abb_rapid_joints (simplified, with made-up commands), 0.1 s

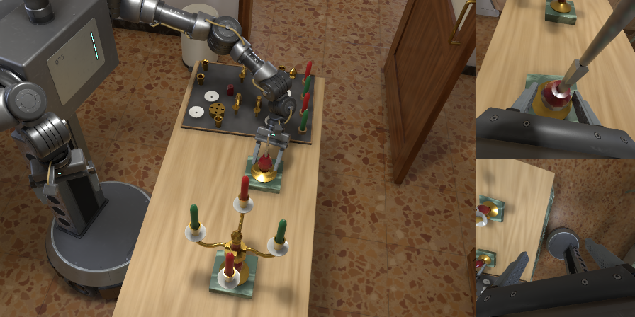R joints 153 53 -125 133 -80 37 -152, 360 -359 1240, 0 0 -100, -72 -70 0, 110. L joints 75 22 -105 42 -40 43 39, 673 171 897, 5 -69 -72, -100 -7 0, 67. Torso joints 825. Base. Camera 951 -783 2200, -23 57 -79, 91 41 4
T_ROB_R: MoveAbsJ [152.6,53.2,-124.8,133.4,-80.5,37.4,-152.0], v10, fine, tool0;
T_ROB_R: g_MoveTo 110.0;
T_ROB_L: MoveAbsJ [74.8,21.5,-104.9,42.0,-39.7,42.7,38.6], v10, fine, tool0;
T_ROB_L: g_MoveTo 66.7;
Set_torso [825.2];
Set_base [0.0,0.0,0.0];

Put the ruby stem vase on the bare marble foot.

T_ROB_R: MoveAbsJ [152.6,53.1,-124.7,133.5,-80.5,37.4,-151.9], v10, fine, tool0;
T_ROB_L: MoveAbsJ [74.9,21.8,-104.8,42.3,-39.8,42.6,38.6], v20, fine, tool0;
T_ROB_L: g_MoveTo 71.0;
